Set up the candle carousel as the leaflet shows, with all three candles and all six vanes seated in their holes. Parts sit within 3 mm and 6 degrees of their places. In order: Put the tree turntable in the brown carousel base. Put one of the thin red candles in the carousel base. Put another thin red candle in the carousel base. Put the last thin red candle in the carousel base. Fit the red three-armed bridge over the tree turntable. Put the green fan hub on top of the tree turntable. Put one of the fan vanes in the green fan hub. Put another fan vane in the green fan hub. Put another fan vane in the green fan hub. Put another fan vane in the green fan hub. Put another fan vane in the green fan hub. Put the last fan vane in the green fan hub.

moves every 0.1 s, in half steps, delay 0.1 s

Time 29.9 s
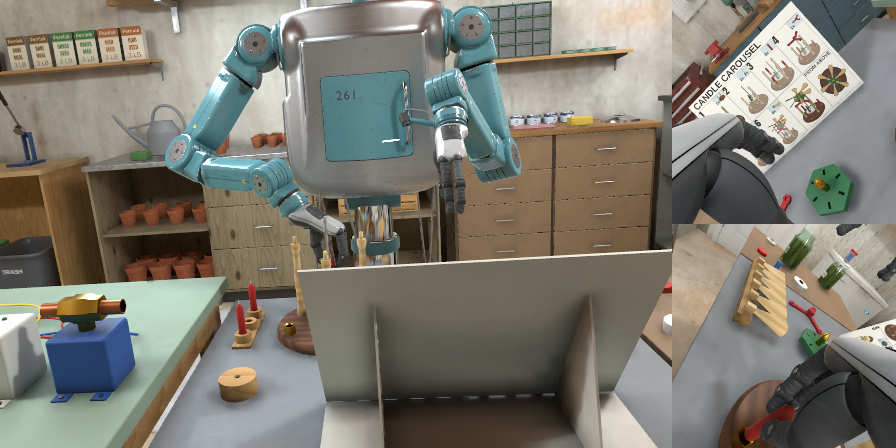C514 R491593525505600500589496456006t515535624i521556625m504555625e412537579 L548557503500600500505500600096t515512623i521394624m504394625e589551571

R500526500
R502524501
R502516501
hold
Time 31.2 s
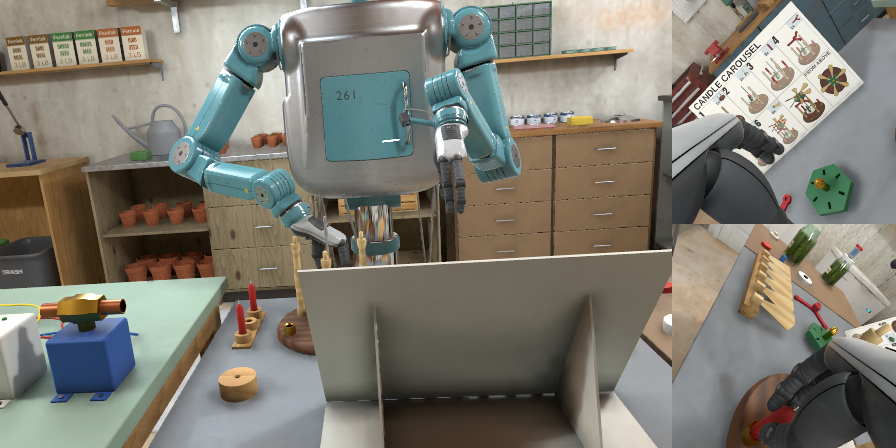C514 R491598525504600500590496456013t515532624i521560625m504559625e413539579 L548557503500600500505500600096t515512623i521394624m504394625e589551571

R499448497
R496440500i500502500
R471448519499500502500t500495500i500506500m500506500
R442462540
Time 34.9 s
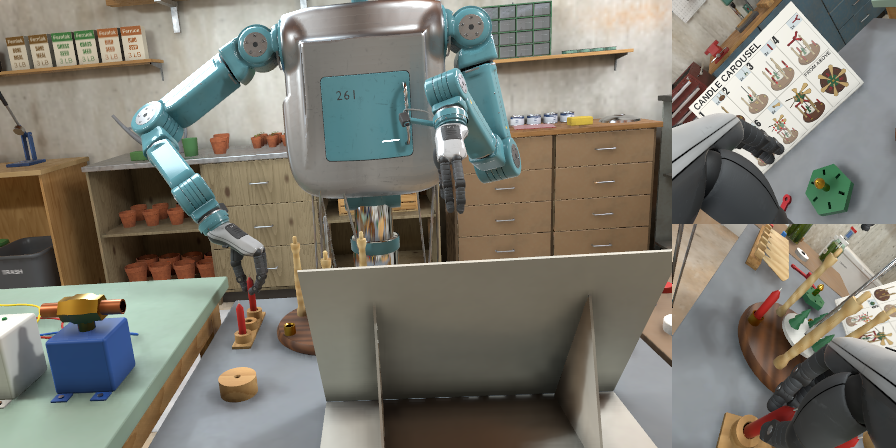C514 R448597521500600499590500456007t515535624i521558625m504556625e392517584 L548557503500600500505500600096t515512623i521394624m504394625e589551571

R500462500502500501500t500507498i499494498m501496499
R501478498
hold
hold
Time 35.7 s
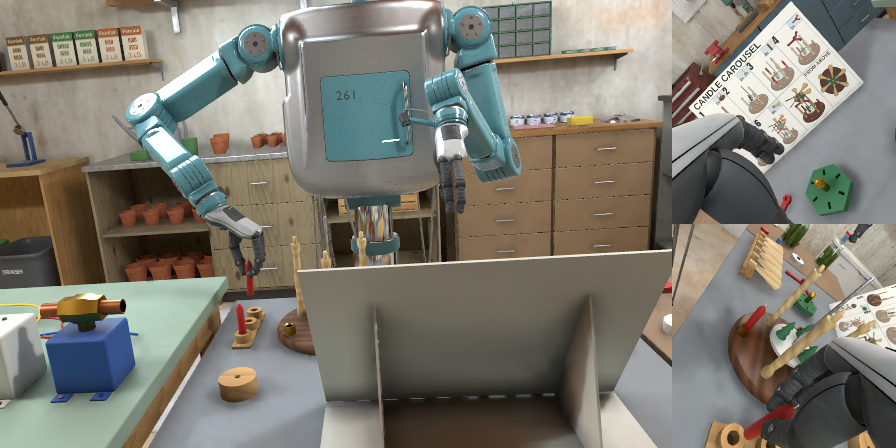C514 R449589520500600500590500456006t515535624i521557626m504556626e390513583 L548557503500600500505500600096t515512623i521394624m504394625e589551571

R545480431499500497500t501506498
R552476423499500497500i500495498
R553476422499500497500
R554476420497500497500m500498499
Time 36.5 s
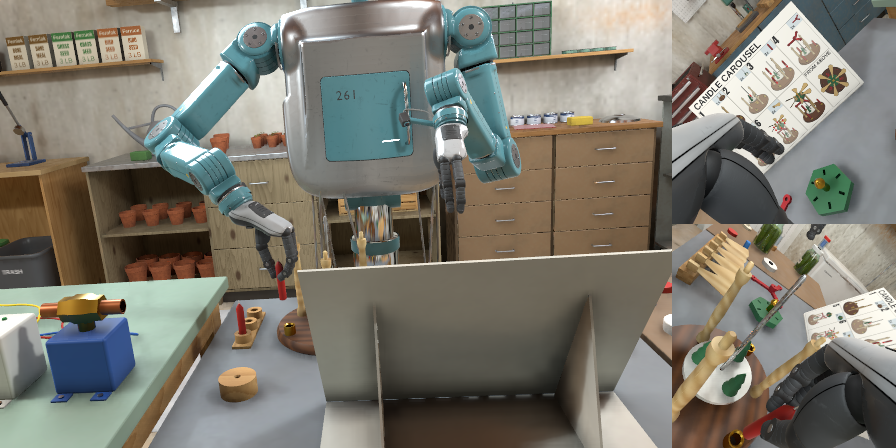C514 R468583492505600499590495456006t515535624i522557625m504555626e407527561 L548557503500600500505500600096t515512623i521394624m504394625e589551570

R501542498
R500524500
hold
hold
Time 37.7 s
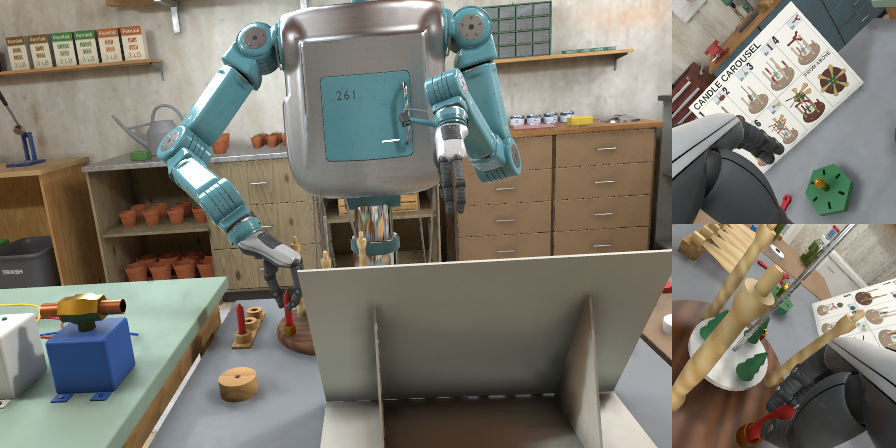C514 R470597491504600496590495456006t515535624i522557625m504555625e413532561 L548557503500600500505500600096t515512623i521394624m504394625e589551571

hold
hold
R500498500t501505499i499497499
Rt500502500i500499500m500499500
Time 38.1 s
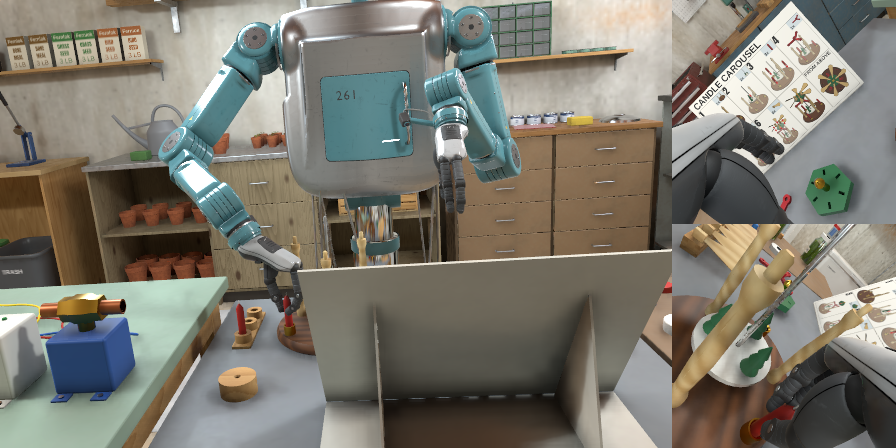C514 R470599491504600496590495456006t515535624i522557625m504555625e414532561 L548557503500600500505500600096t515512623i521394624m504394625e589551571

R500498500t500499500i500501500m500501500
Rt500499500i500501500m500502500
Rt500498500i500502500m500502500
R500496500t500498500i500502500m500503500
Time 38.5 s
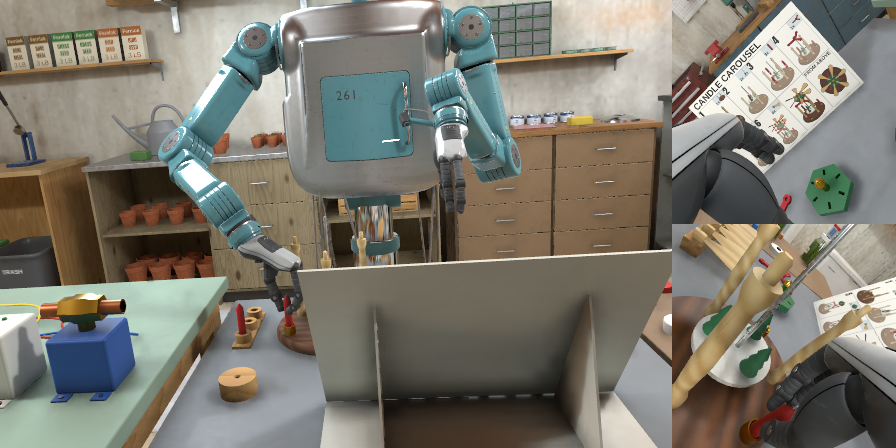C514 R470598491504600496590495456009t515533625i522558625m504557626e413532561 L548557503500600500505500600096t515512623i521394624m504394625e589551571

R502484501t500495500i500506500m500507500
R503468499500502500500i500506500m500508500
R501454498500506500500
R497446501500510500500t500499500i499501500m500502500
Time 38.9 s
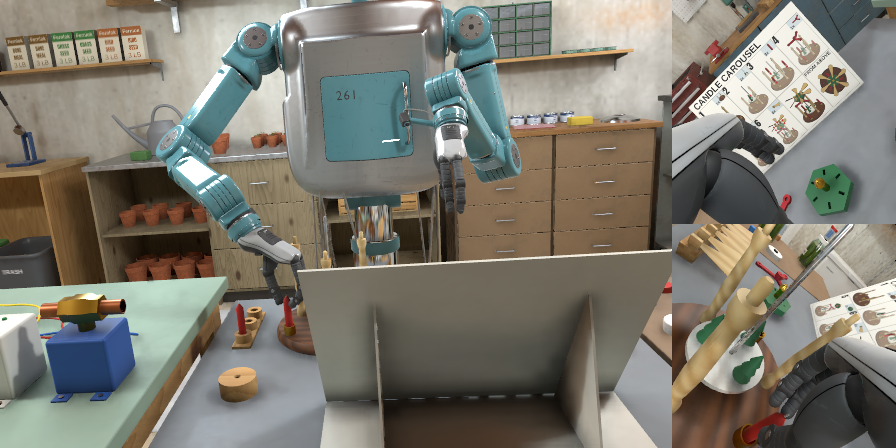C514 R470594491504600496589495455020t515529625i522564625m504564626e412531561 L548557503500600500505500600096t515512623i521394624m504394625e589551571

R495450502502520501500t500495500i499505500m500505500
R486458503502530501500i500506500m500505500
R473474503502536501500t500495500i500505500
R459488506502536501500t500498500
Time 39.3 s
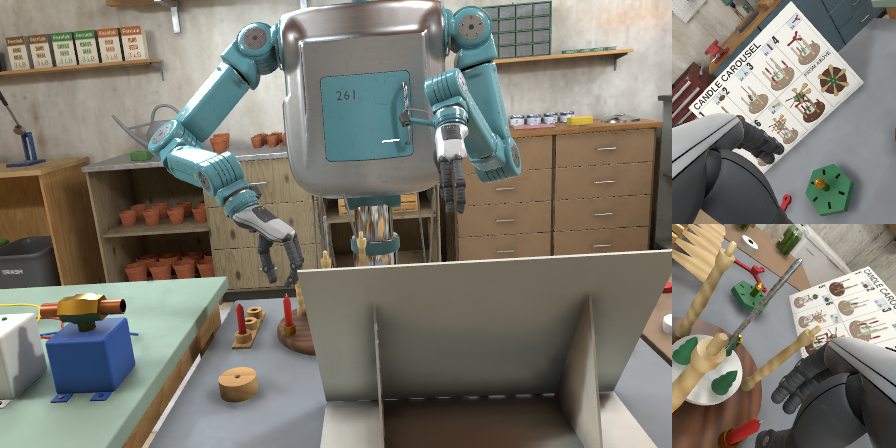C514 R468584491502600496581496441030t515525625i521570625m504570626e408528564 L548557503500600500505500600096t515512623i521394624m504394625e589551571

R450496507502538501500
R449498506502538501500
R449500506502536501500
R447500506502536501500
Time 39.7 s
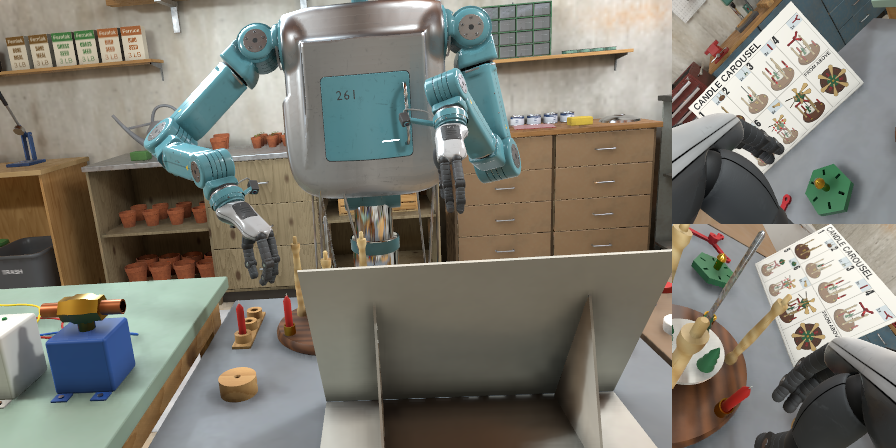C514 R457583493501600497561497421032t515523625i521571625m504570626e403527571 L548557503500600500505500600096t515512623i521394624m504394625e589551571

R449504504504536501500
R456510503504536501500
R471524502502536501500
R487536501502534501500
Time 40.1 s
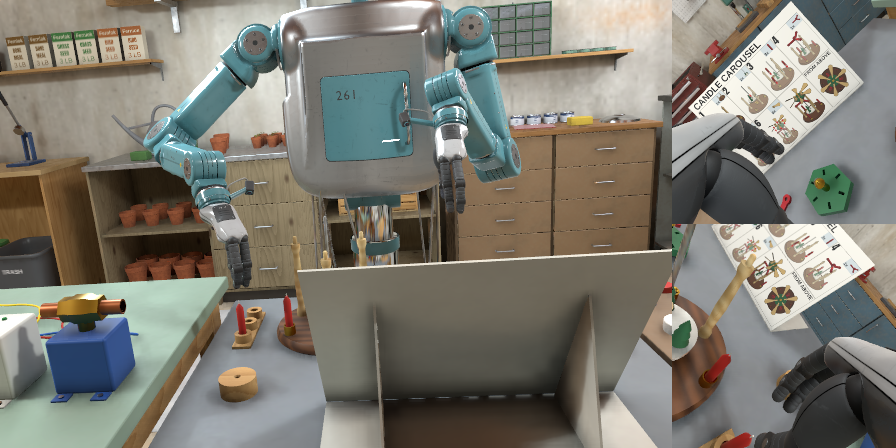C514 R447584493500600499538499408032t515523625i521571625m504570626e401527577 L548557503500600500505500600096t515512623i521394624m504394625e589551571

R497540501502524501500
R501536498500512500500
R500524500
hold
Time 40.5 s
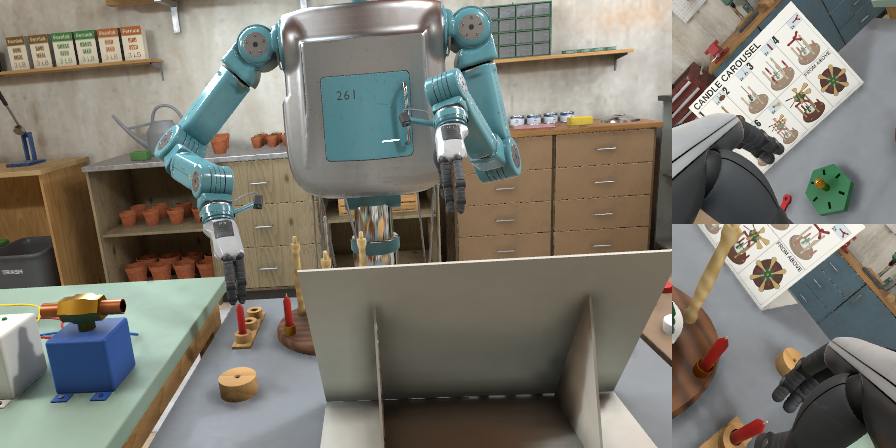C514 R447592493500600500524500403032t515523625i521571625m504570626e405532580 L548557503500600500505500600096t515512623i521394624m504394625e589551571

hold
hold
R502518501499502502500t500505500i500495500m500495500
R503534503t501505499i500497499m500498499
R503544503t500503500i500498500m500498500
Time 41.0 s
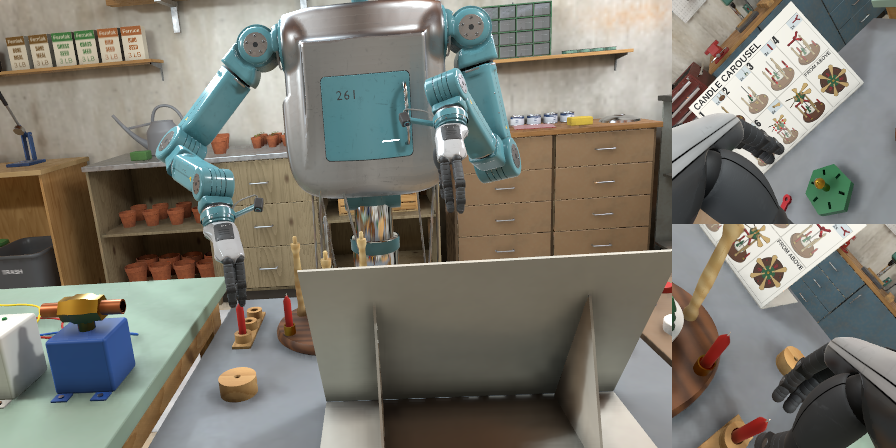C514 R447594494500600500524500403030t515524625i521570626m504569626e406533580 L548557503500600500505500600096t515512623i521394624m504394625e589551571

R500540500t500502500i500499500m500499500
R501528498t500505499i500496499m500497499
R500512500t500503500i500496500m500495500
Rt500504500i500496500m500495500
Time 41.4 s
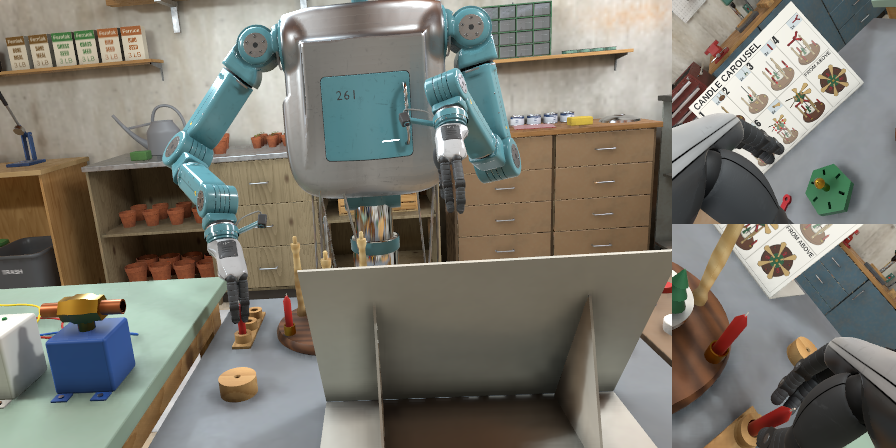C514 R447602494500600500523500403022t515529624i521566625m504566625e409536580 L548557503500600500505500600096t515512623i521394624m504394625e589551571

R502500501m500496501
Rt500503500i500496500m500495500
Rt500503500i500496500m500495500
Rt500504500i500496500m500494499
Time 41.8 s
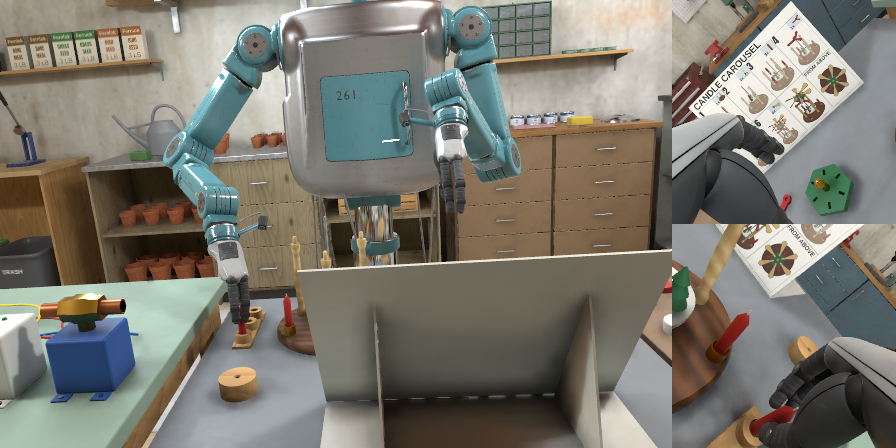C514 R447602494499600499524500403013t515533624i521562625m504561626e410536580 L548557503500600500505500600096t515512623i521394624m504394625e589551571

R500498500t500504500i500496500m500494500
R500488500t500499500i500496500m500499500
R499476502t500502499i500499499m500499499
R499460502t500507498i500498499m500498498
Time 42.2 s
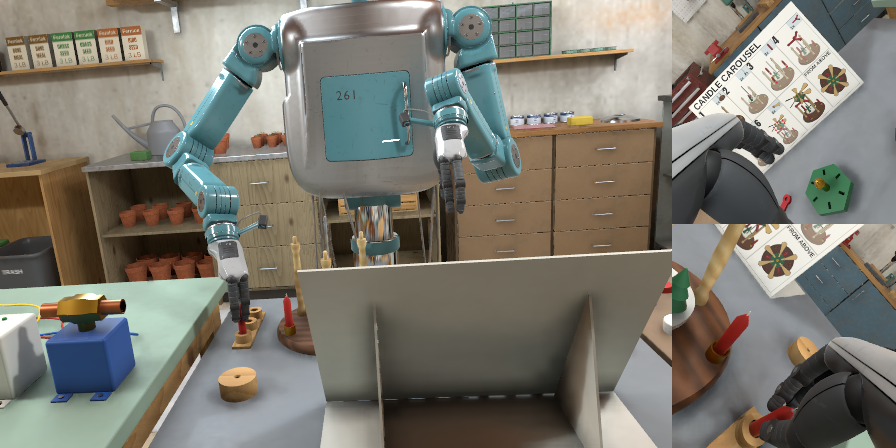C514 R447601494499600499524500403008t515534625i521558626m504556626e409536580 L548557503500600500505500600096t515512623i521394624m504394625e589551571

R499452502t501511497i500497499
R498454499t500508498
R498466499m500497499
R500480500
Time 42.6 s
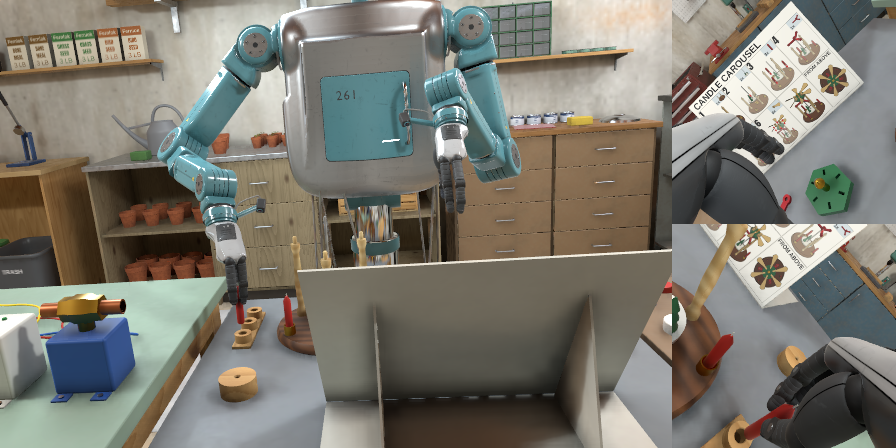C514 R447592494499600499524499403006t516536624i521558625m504556625e406533580 L548557503500600500505500600096t515512623i521394624m504394625e589551571

Ri499496498
hold
hold
R513490499500502500500t500506498 L512504492t500495501i500505501m500506500
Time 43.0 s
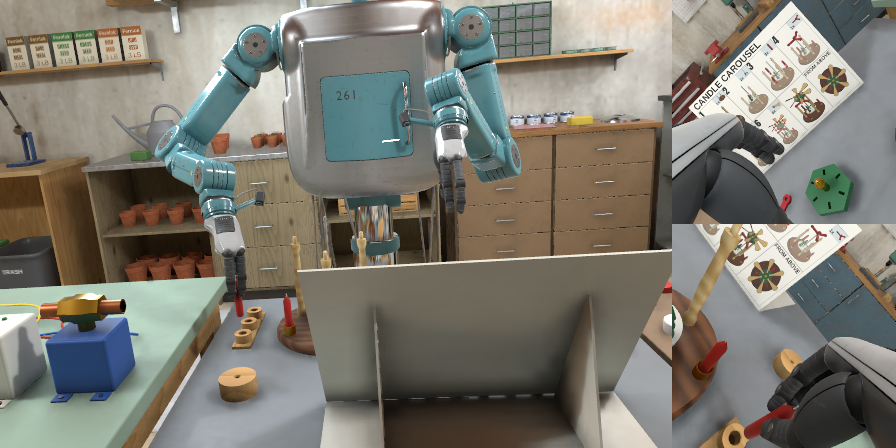C514 R447589494499600499524500403006t516536624i521558625m504556625e405532580 L548557503500600500505500600096t515512623i521394624m504394625e589551571

R531478497500506500500t500505499i500497499 L529508481t500489501i500511501m500511500
R553460496500514500500 L549512465500502500500t500489501i500513501m500512500
R570446494500518500500t500504499m500498499 L565516452t500488500i500512500m500512500
R582438492500520500500 L573518446500502500500t500488500i500511500m500512500
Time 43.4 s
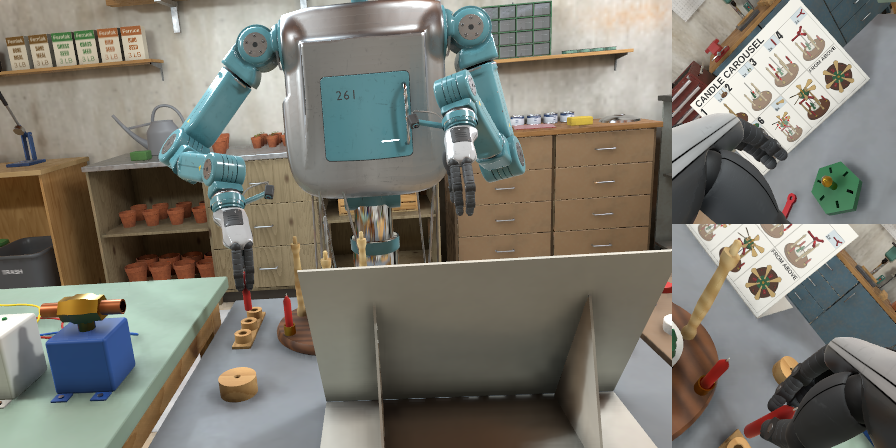C514 R453585494500600500519500402006t515535624i521558625m504556625e409535579 L554558499500600500506500600082t515502624i521406626m504404625e593551570

R586436492500522500500 L575520447500504500500t500488500i500511500m500512500
R588436492498522499500t500505498 L578520446t500498500i500501500m500503500
R588436492497520501500t500506498 L581520445t500495500i500502500m500501500
R586436492499520502500 L581522443498502499500t500499500i500502500m500502500
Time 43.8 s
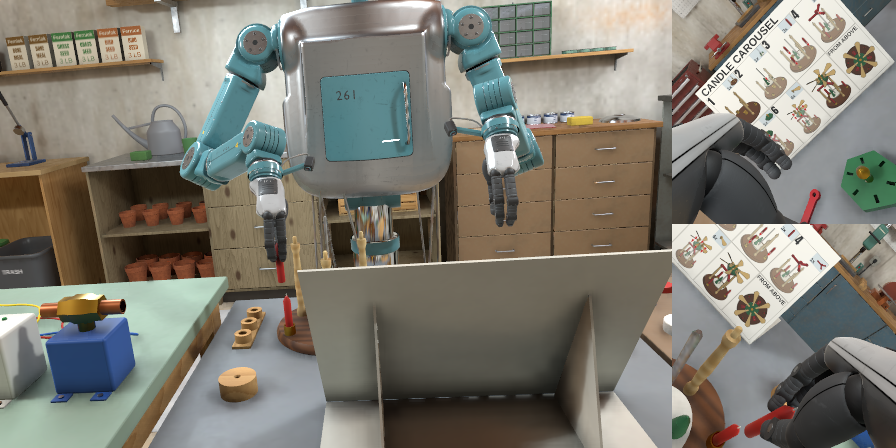C514 R471572492500600499503499400006t515535624i521558625m504556625e423542570 L570562488500600501508499600058t515490625i521417626m504417625e602548568

R586436494500522500500 L581522443498504499500t500496500i500504500m500505500
R586440494500522500500 L578520446t500496500i500505500m500505500
R586442492500522500500m501497499 L570518451t500499500i500501500m500501500
R589446491498524499500e596480444 L554514465500502500500t500495500i500504500m500501500
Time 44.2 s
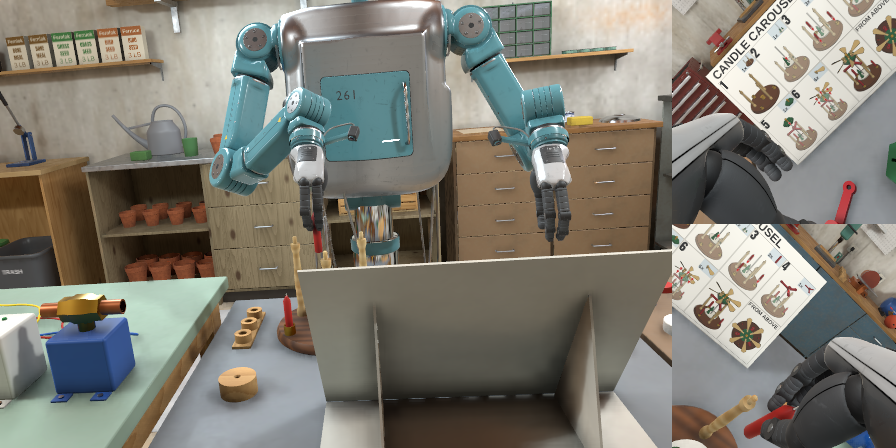C514 R489558491500600498487498401006t515536624i521558625m504556625e443544558 L587567476500600500510499599051t515487625i521420626m504420625e610543564

R588456492498526499500e593474452 L537508475t499500500i500501500
R576498496497528501500e570478468 L518504487t500496500i500504500m500502500
R558544498497530501500e540486483 Lt500499500i500499500
R530582499498530499500e513500500 Lt500499500i500499500
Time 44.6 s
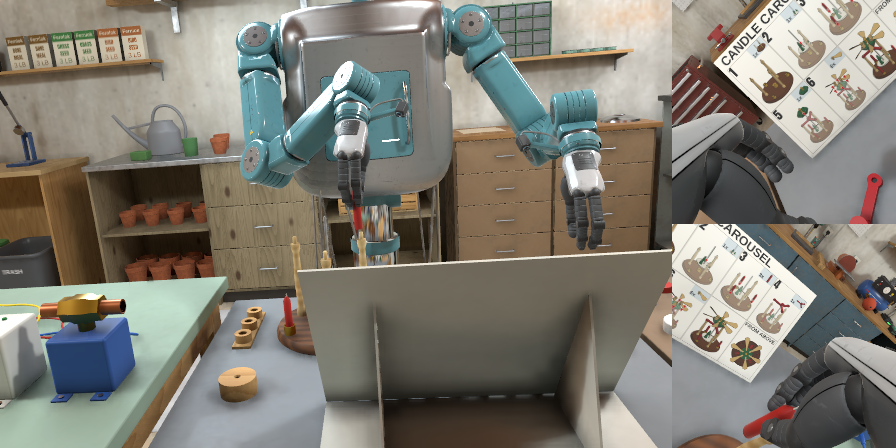C514 R507551489499600497469497405006t515536624i521558625m504556625e461540548 L595569470500600501511499599047t515484625i521423626m504421625e612541561

R509600499498526499500e496508509 Lt500501500
R500608500498522499500e494510515
R499606502498520499500e502512518
R499598502499518497500e505506510
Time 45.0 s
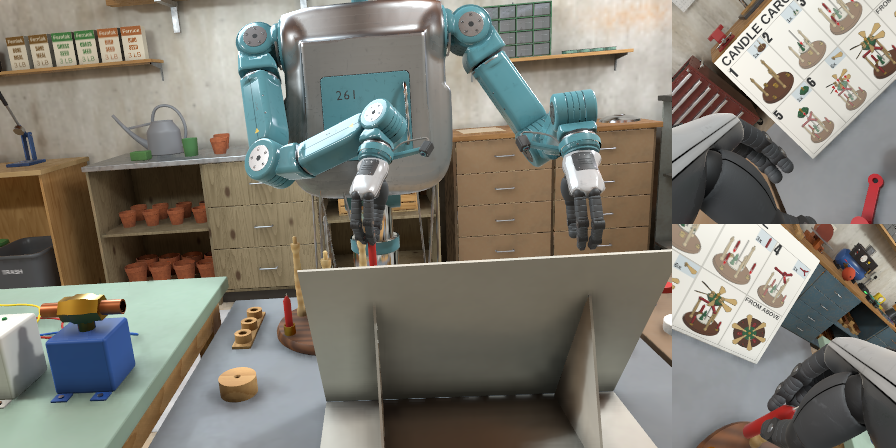C514 R511571489498600496451495413006t515536624i521558625m504556625e463540549 L595569470500600500511499599046t515484625i521422626m504422625e612541561

R499588502499514497500e503500499
R499566502500508500500e499494491 L500500500
R499544502500504500500e500496494
R500522500
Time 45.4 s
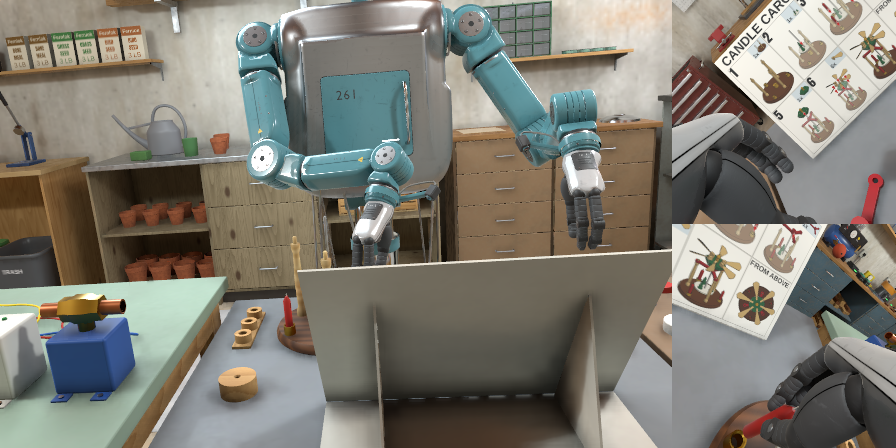C514 R511589489498600496442495419006t515536624i521558625m504556625e463541550 L595569470500600500511499599047t515484625i521422626m504422625e612541561

hold
hold
hold
R498504499504500501500
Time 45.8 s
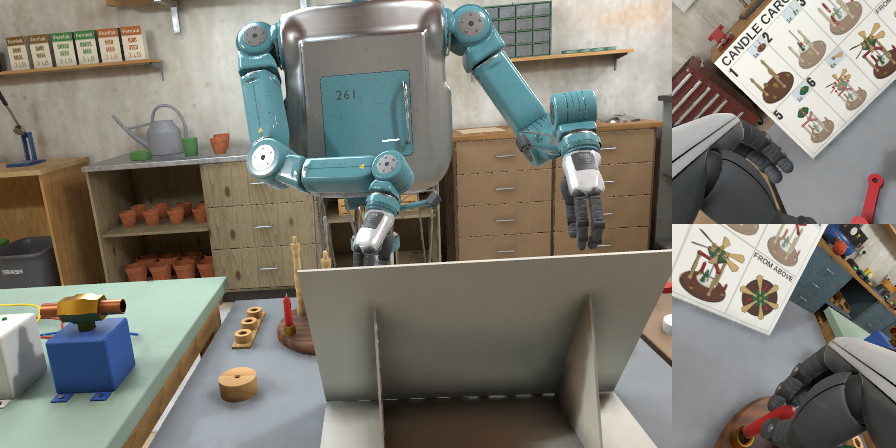C514 R511592489498600496441495419006t515536624i521558625m504556625e464541549 L595569470500600500511499599047t515484625i521422626m504422625e612541562

R498508499507500505500e505492487
R499514497e504490484
R499520497e502492490
R497526501e501496496
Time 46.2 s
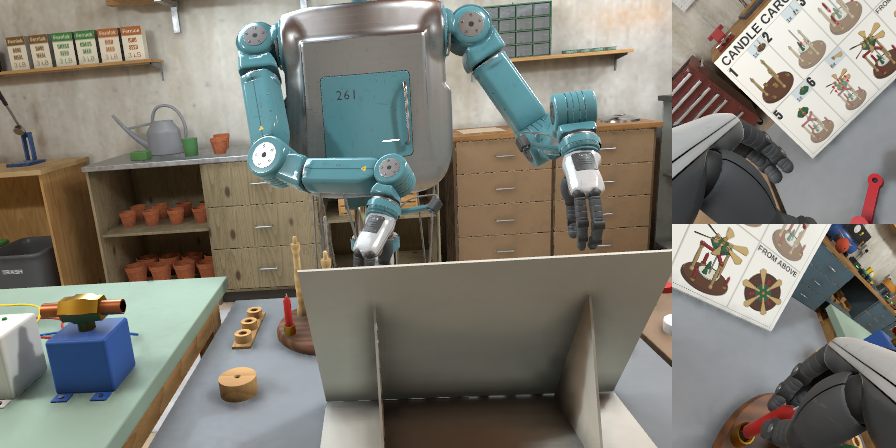C514 R511594489496600499441496419006t515536624i521558625m504556625e464539548 L595569470500600501511499599047t515484625i521422626m504422625e612541562

R497526501500500500500e501498496
R498516499e501498496
hold
R500500500
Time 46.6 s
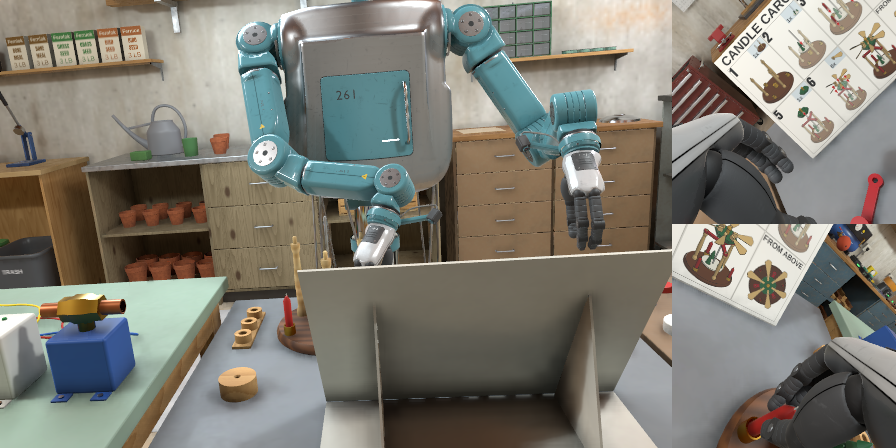C514 R510598489496600499441496419006t515536624i521558625m504556626e464539547 L595569470500600501511499599047t515484625i521422626m504422625e612541562

hold
hold
Rt500503499i500498499m500498499 L500514500
R500498500t500499500i500499500m500499500e498496493 L500530500
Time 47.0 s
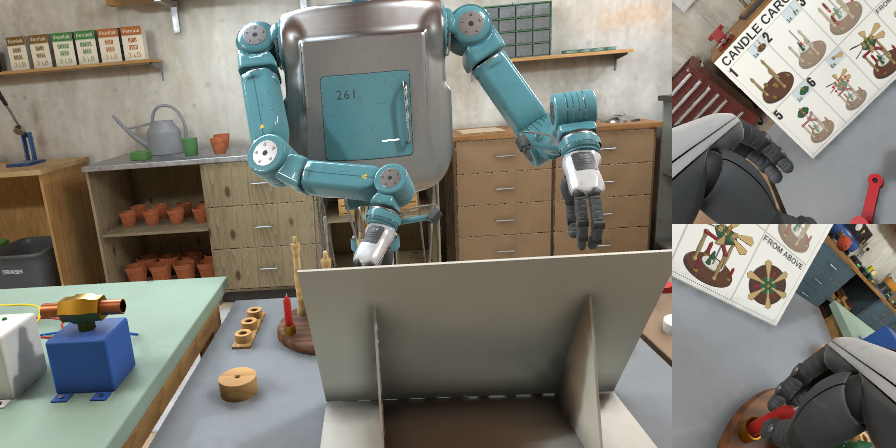C514 R510598489496600499441496419006t515536624i521558625m504556626e464539547 L595569470500600500511500599047t515484625i521422626m504422625e612541562

Ri500501500m500501500e497494490 L499554502
Rt500499500i500502500m500502500 L500570500
Rt500498500i500503500m500503500 L502584501
R501498498t500497500i500503500m500503500 L502588501
